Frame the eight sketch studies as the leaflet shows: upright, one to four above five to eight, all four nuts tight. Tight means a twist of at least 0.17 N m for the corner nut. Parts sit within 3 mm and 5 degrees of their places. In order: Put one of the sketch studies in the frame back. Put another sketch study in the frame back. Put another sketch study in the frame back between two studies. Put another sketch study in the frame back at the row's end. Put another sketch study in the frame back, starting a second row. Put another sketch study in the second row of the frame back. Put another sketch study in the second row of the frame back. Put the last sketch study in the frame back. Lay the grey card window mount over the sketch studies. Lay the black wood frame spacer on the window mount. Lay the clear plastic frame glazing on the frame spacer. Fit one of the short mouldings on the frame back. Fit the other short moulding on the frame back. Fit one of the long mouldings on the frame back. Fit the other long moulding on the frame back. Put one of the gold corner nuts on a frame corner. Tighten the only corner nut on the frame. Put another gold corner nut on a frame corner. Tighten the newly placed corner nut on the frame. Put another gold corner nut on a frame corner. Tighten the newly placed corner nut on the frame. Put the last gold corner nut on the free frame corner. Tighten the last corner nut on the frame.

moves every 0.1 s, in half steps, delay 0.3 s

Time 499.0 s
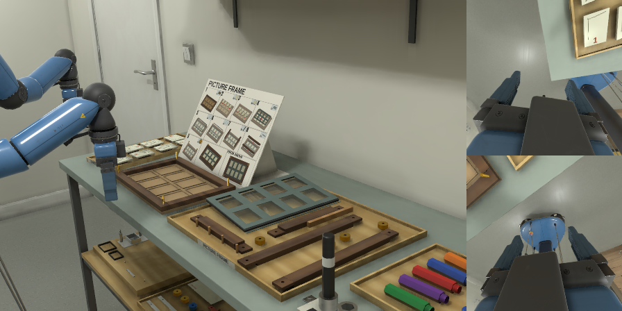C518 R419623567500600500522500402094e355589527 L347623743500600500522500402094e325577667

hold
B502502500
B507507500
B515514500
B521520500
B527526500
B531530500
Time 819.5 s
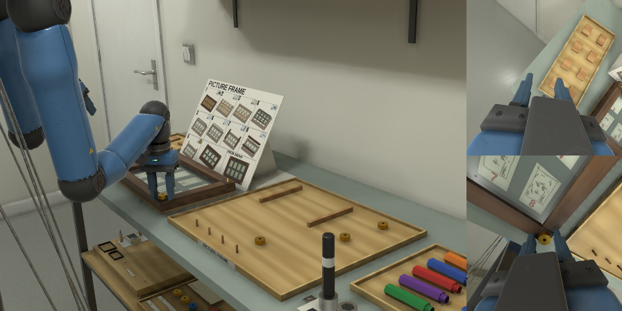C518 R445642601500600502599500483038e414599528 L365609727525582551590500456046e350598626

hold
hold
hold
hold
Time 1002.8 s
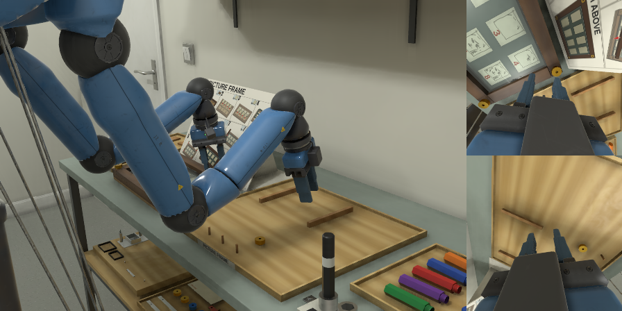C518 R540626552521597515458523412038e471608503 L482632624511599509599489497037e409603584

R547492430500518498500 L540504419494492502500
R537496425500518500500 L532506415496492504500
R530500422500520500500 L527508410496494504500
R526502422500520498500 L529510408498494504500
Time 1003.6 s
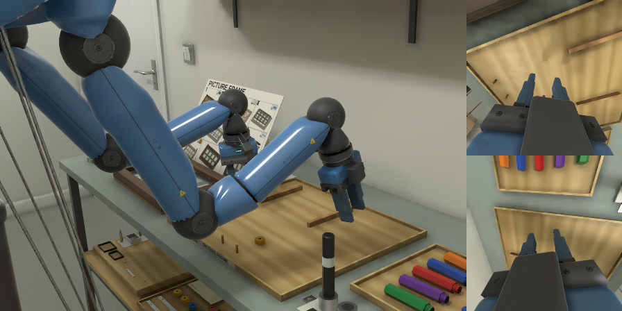C518 R559625520526596509435524428038e477607494 L500635586505600503599494510037e421599572

R518496416498520500500 L521510410498492504500
R518496418498520500500 L519512410496492504500
R518498418500518500500 L518522412496494502500
R516500421500518500500 L514532419498494500500
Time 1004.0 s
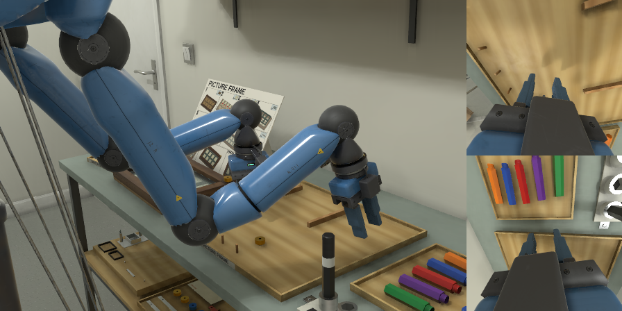C518 R562625502527596505425524438038e477607488 L505638566502600502599498516037e426596564

R513500435498516500500 L507530435500494500500
R511498455498510500500 L505522456
R506496477500506498500 L502512478
R502498494
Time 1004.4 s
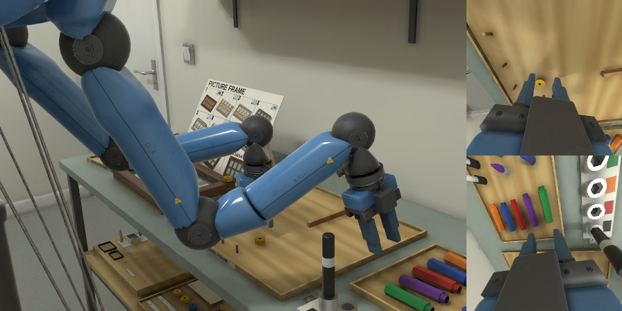C518 R566625484527596501417524450038e480607483 L509643548499600500598500521037e430593557

hold
hold
L500500500
L500504500
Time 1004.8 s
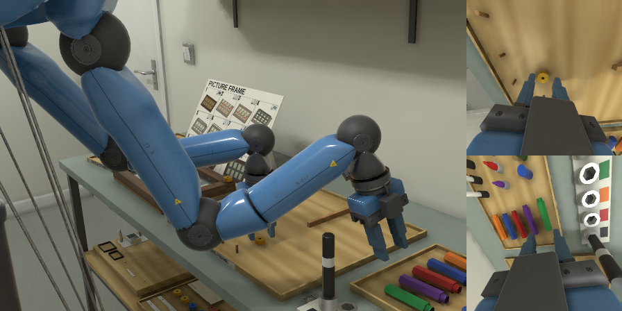C518 R567625479528596500415524453038e481606481 L509646543500600500598500522037e430592554

L500508498
L498510498
L496510498
L496510500
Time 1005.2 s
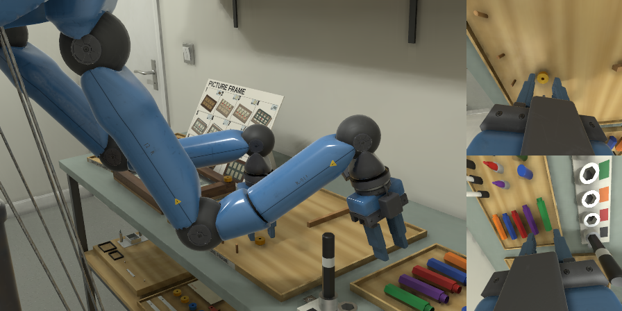C518 R567625479528596500415524453038e481606481 L509646543500600500598500522037e430592554

L496510500
L498508498
hold
hold
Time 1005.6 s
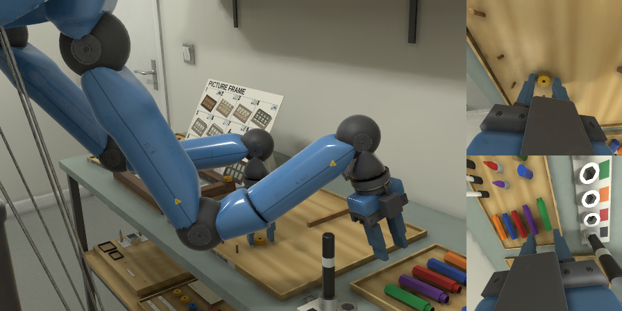C518 R567625480528596500415524453038e481606481 L508649543500600500598500522037e430593554

hold
L498500502
hold
L498500502
L498500502500500500463
hold
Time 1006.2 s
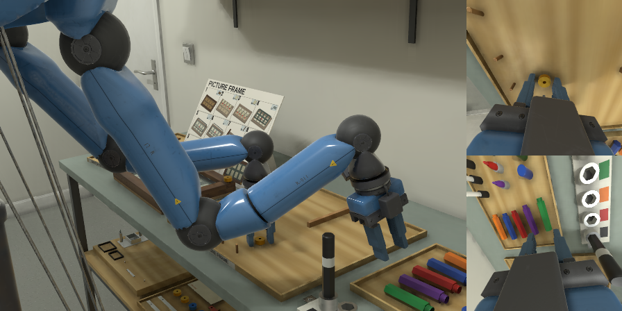C518 R567625480528596500415524453038e481606481 L508650543500600500598500522037e429593554

hold
L500500500
hold
hold
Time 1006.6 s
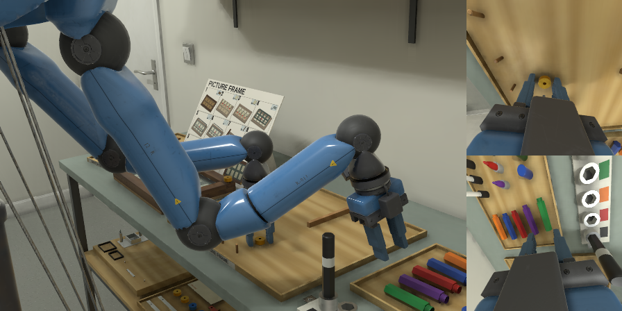C518 R567625480528596500415524453038e481606481 L508650543500600500598500522037e429593554

hold
hold
L500478500
L498456506500498498500
L490450529500492498500
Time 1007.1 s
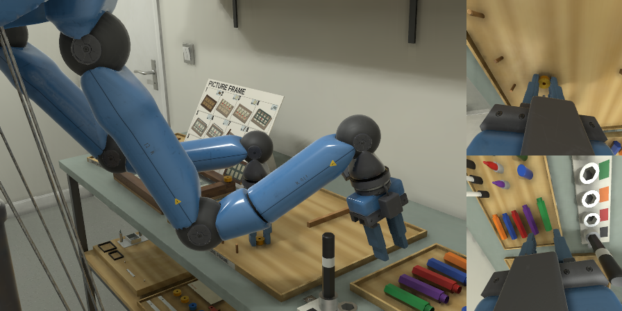C518 R567625480528596500415524453038e481606481 L508650543500600500598500522024e429593554

L480454554500486498500
L473468572500480498500
L472484582500478498500
L472490582500478498500
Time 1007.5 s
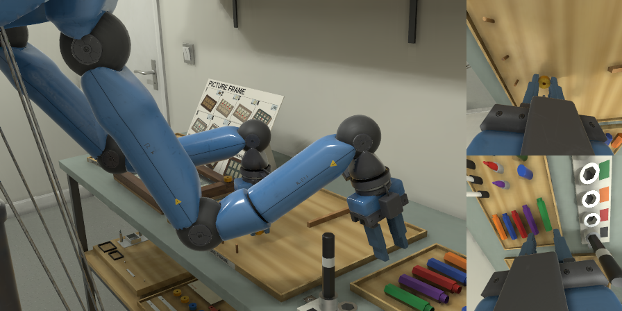C518 R567625479528596500415524453038e481606481 L507642546501600500597499525024e428594555

L474490580500478498500
L474492580502476498500
L474492580502476498500
L474492580500478498500
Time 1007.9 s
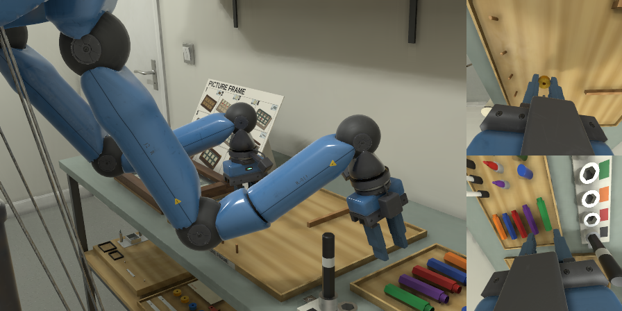C518 R567625480528596500415524453038e481606481 L502637563503600500592497540024e422599563

L476492582500478496500
L472494582502474498500
L466496581502472498500
L464498581500472498500
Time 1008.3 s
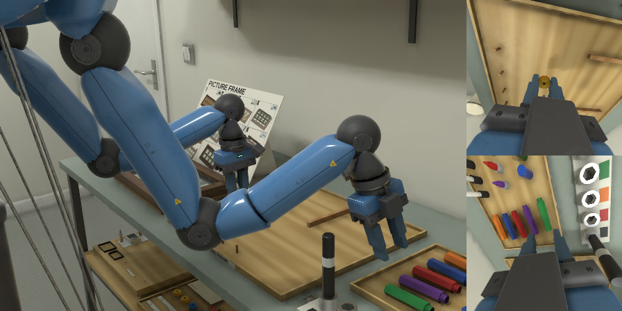C518 R567625479528596500415524453038e481606481 L496636582505600500583496555024e418601569

L462498579500470500500
L460498577500470500500
L460500577500470498500
L460500579500470498500
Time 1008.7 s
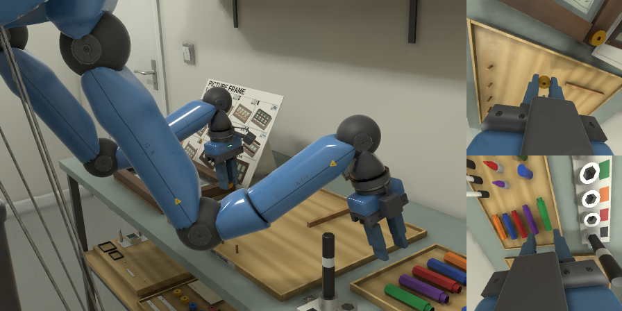C518 R567625480528596500415524453038e481606481 L489635600507600502570494572024e413603576

L462498579502470500500
L464498577500470500500
L466500577500470500500
L464500577498470502500
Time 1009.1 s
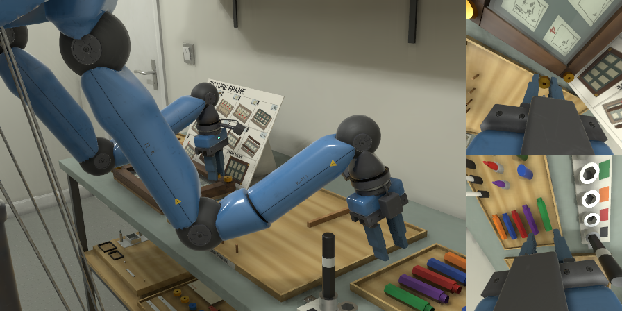C518 R567625480528596500415524453038e481606481 L481635618508600503551494586024e409604582

L462498579498470502500
L460500579498470502500
L460504577498470502500
L461504575498470502500
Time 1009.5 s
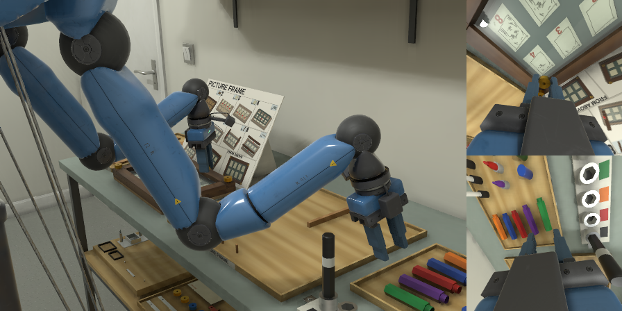C518 R567625479528596500415524453038e481606481 L473635635506600503529495595024e408602589

L463502575498470502500
L466500577500470502500
L464498581500470502500
L462498579498470502500
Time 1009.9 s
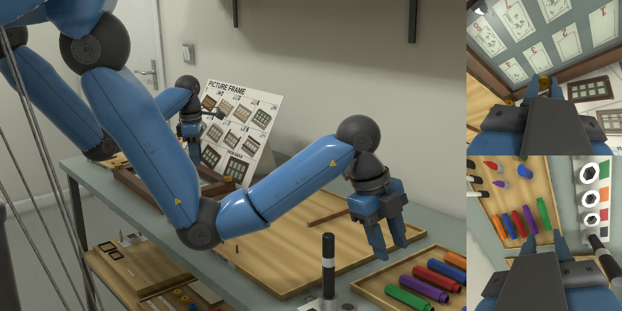C518 R567625480528596500415524453038e481606481 L464636653504600502506497600024e407599598

L462500577498472500500
L463504575498472500500
L463504575500472502500
L464504577500474502500
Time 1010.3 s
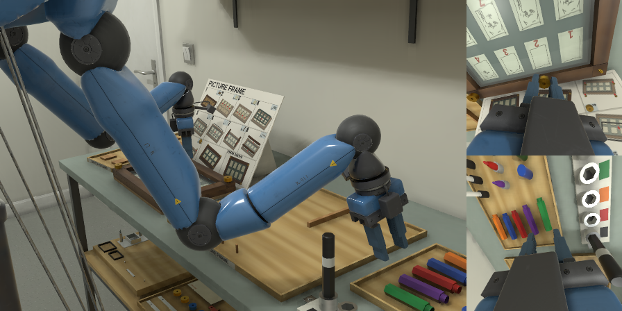C518 R567625480528596500415524453038e481606481 L456636671502600501483499599024e407593608

L465506575500476500500
L472504560500480500500
L483502539500486500500
L493500519502492500500
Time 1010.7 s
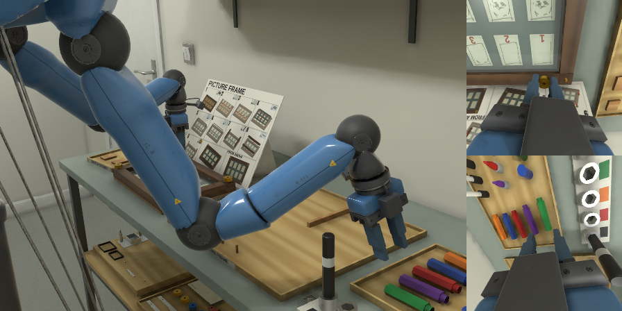C518 R567625480528596500415524453038e481606481 L448637688500600500462500593024e406584620

hold
hold
hold
L500500500
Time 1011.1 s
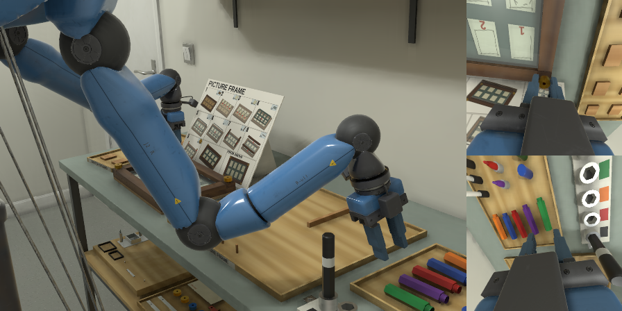C518 R567625480528596500415524453038e481606481 L444638698501600500452500588024e406576627

hold
L500502500
L502504500
hold
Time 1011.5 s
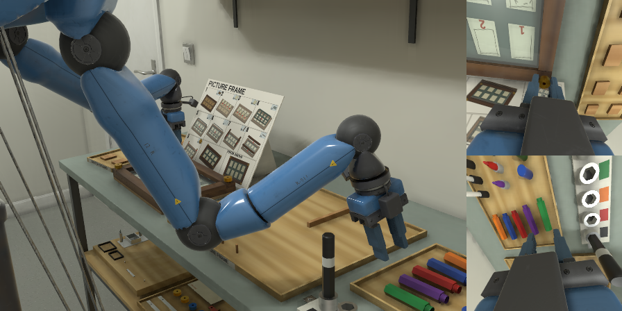C518 R567625480528596500415524453038e481606481 L444638698500600500452500588024e406577627

L502500500
hold
hold
hold
hold
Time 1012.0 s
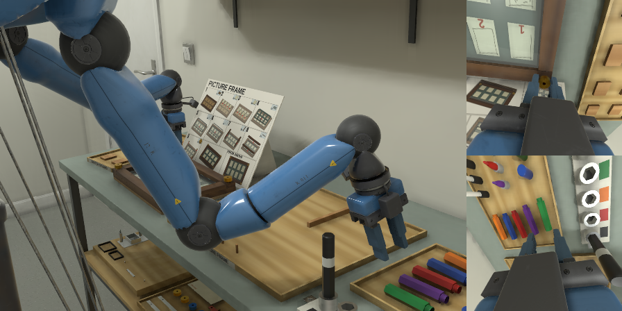C518 R567625480528596500415524453038e481606481 L445639698500600500452500588024e406576627

L500500500
hold
L500500500
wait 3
L502500502
L502502502
hold
L498502500
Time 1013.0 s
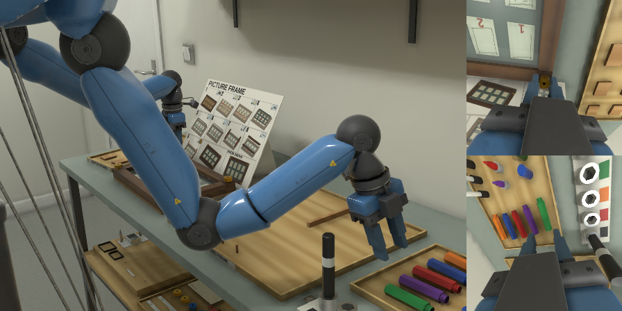C518 R567625480528596500415524453038e481606481 L445639698501600500452500588024e406576627

hold
L500502498
hold
L500502500
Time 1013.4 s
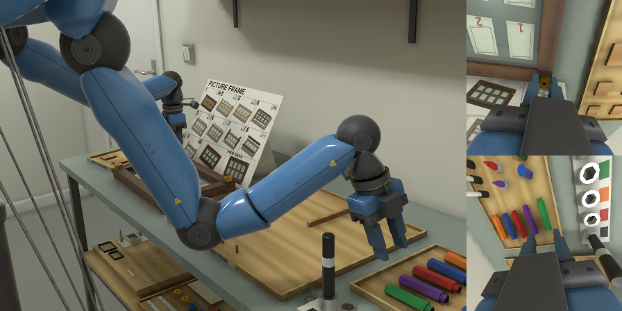C518 R567625480528596500415524453038e481606481 L445640698500600500452500588024e406575628

hold
L500500500
L500502500
L500504500
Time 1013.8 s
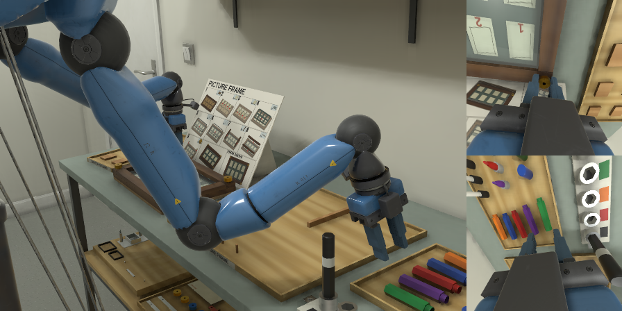C518 R567625480528596500415524453038e481606481 L445640698500600500452500588024e406575628

L500502500
hold
hold
hold
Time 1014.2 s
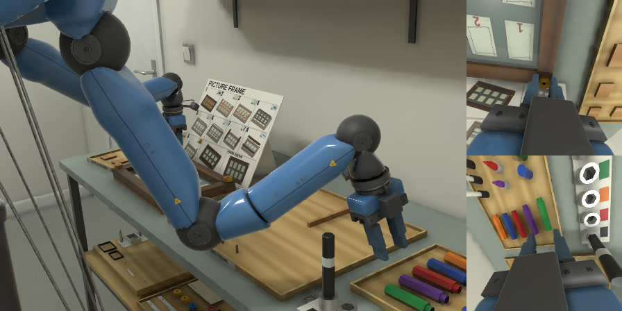C518 R567625480528596500415524453038e481606481 L445641698500600500452500588024e406575628

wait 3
L500498500500504500500
L500500500500520500500
L500502500500538500500
L500502498500560500500
L500504498500576500500
L500504498500580500500
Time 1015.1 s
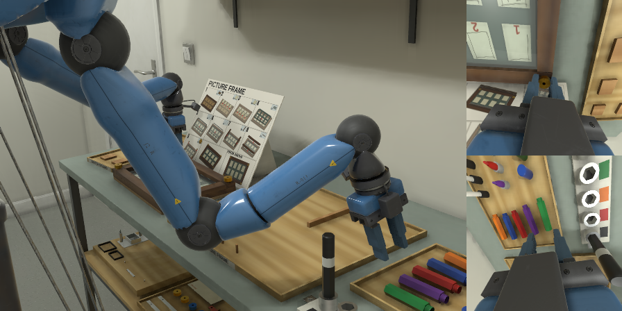C518 R567625480528596500415524453038e481606481 L445641698500600500462500592024e406575628

L500504498500582500500
L500504498500582500500
L500504498500582500500
L500502498500582500500
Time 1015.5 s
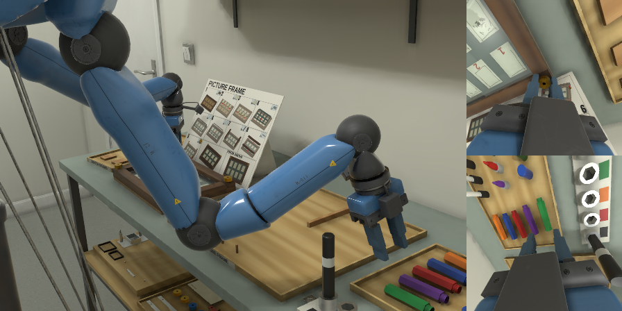C518 R567625479528596500415524453038e481606481 L445641698501600500518500598024e406575628

L500504498500582500500
L500504498500582500500
L500502500500582500500
L500502500500582500500
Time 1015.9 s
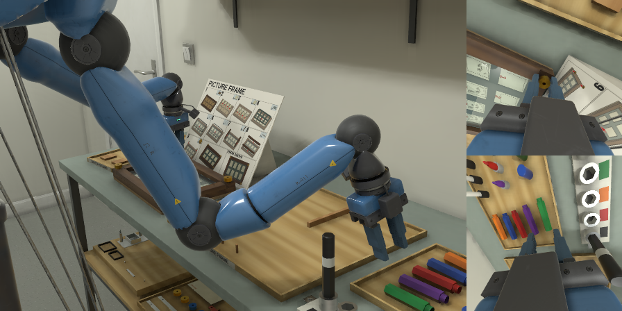C518 R567625480528596500415524453038e481606481 L445641698500600500573500569024e406575628

L500504500502582500500
L500504500500582500500
L500502500500582500500
L500502500500582500500
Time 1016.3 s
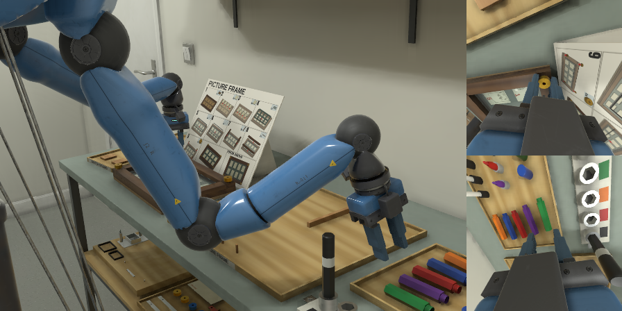C518 R567625479528596500415524453038e481606481 L444641697500600500599500512024e407575628

L500504500500582500500
L500504500500582498500
L500502500500582500500
L500502500500582500500
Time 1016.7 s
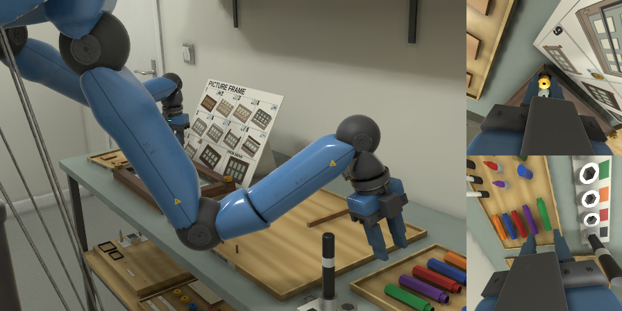C518 R567625480528596500415524453038e481606481 L444641698500600500587500451024e406575628

L500502500500582500500
L500502500500582500500
L500504500500582500500
L500502500500582500500
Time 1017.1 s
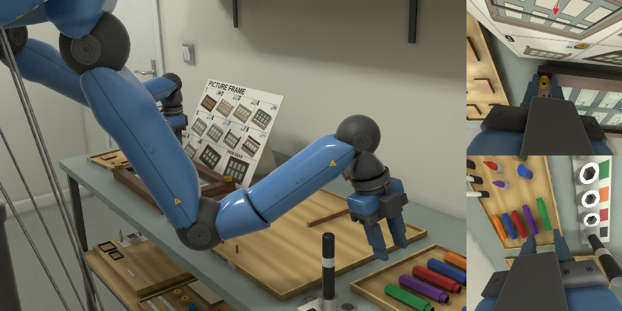C518 R567625480528596500415524453038e481606481 L444641698500600500541500409024e406575628

L500502500500582500500
L500504500500582500500
L500504500500582500500
L500502500500582500500
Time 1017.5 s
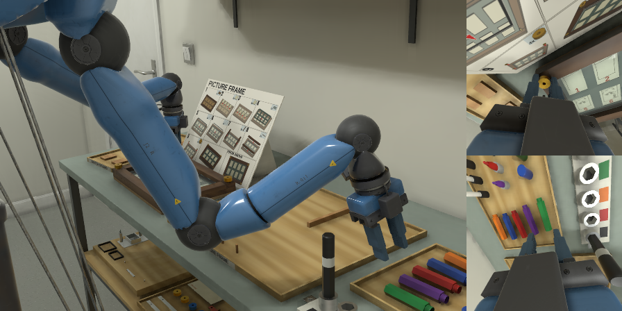C518 R567625479528596500415524453038e481606481 L444641698500600500479500402024e406575628

L502502500500582500500
L502504500500582500500
L502504500500582498500
L500502500500578498500
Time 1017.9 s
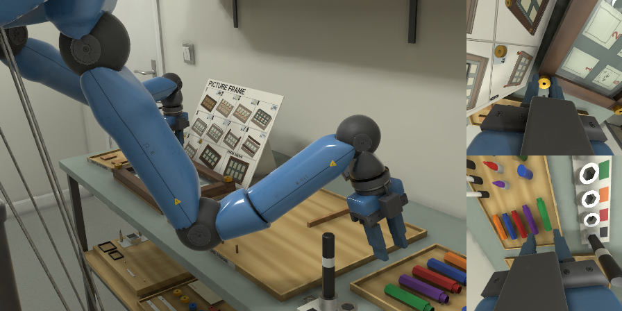C518 R567625479528596500415524453038e481606481 L444641698500600500425500434024e406575628

L500502500500564500500
L500502500500544500500
L500502500500522498500
hold
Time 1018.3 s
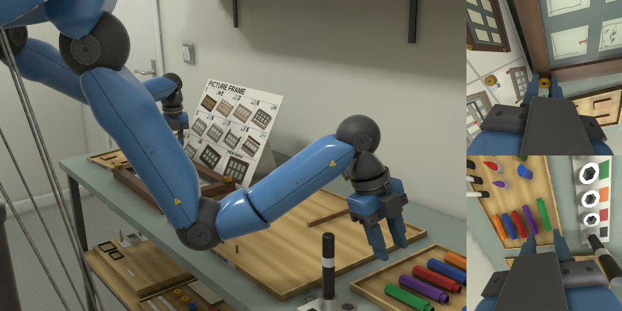C518 R567625479528596500415524453038e481606481 L444641699500600500401500487024e407574629

L500502500500500500500
hold
hold
L500504500500500500514
L500504500500500500510
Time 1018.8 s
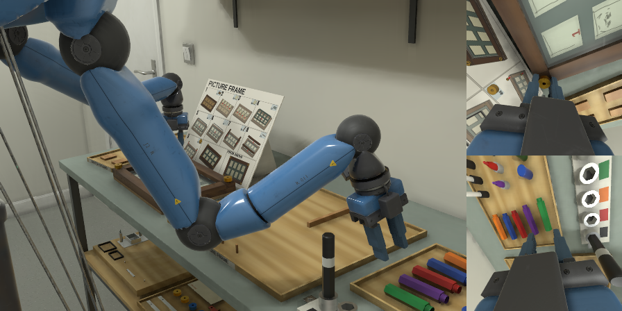C518 R567625479528596500415524453038e481606481 L444641699500600500400500503024e407574629

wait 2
L500500500
hold
L500498500500494500500
L500498498500480500500
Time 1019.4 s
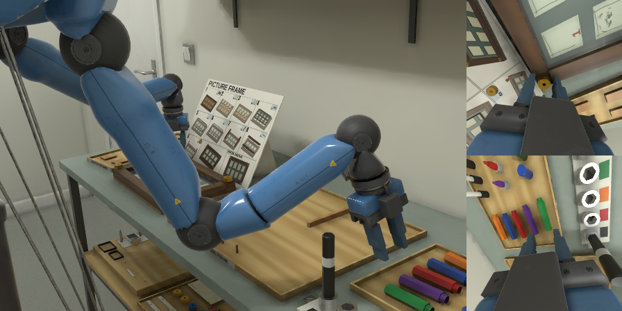C518 R567625480528596500415524453038e481606481 L445642699500600500400500503034e407574629

L500498498500460500500
L500500500500432500500
L500498500500412500500
L500498500500404500500
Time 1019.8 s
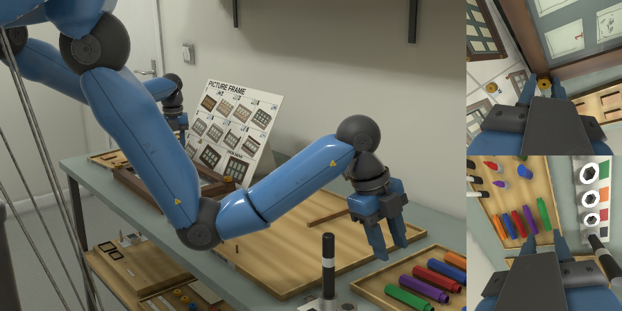C518 R567625479528596500415524453038e481606481 L444642698500600500400500491034e407574628

L500500500500402500500
L500500500500400500500
L498500500500400500500
L498500500500402500500
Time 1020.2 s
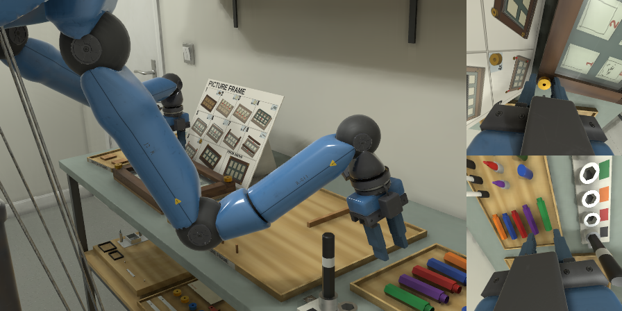C518 R567625480528596500415524453038e481606481 L444642698500600500427500431034e406575628

L500500500498402500500
L500498500498402500500
L500498500500402500500
L500500500500402500500
